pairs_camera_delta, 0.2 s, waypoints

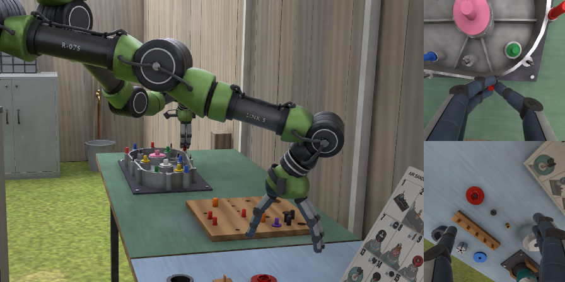R 149 198 1210, -3 98 20, 90 11 -42, 126, tips 0 -75 146, 12 74 147, -12 74 147. L -107 12 2298, -2 99 13, -19 -13 97, 0, tips 0 8 145, 12 -6 146, -12 -9 147. Base. Camera 567, 3 -98 -20

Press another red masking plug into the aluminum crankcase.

R: position x=+0 y=+0 z=+0 | L: position x=-1 y=+1 z=+1 thumb thumb_x=+0 thumb_y=-2 thumb_z=-1 index index_x=+0 index_y=+1 index_z=+0 middle middle_x=+0 middle_y=+4 middle_z=-1 | base forward=+0 left=+0 turn_left=+0.0
